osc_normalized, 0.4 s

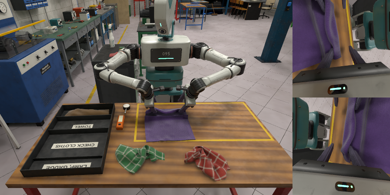R 352 -81 873, -50 23 -83, 85 -1 -52, 64. L 350 87 874, -51 -21 -84, -86 1 51, 64. Base. Camera 1299 -106 1535, -85 -2 -53, -1 100 -2

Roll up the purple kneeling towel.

[-0.042, -0.029, -0.022, -0.013, -0.421, -0.001, 0.01, -0.052, 0.028, -0.023, -0.008, -0.422, -0.002, 0.00, 0.000, 0.000, 0.000]
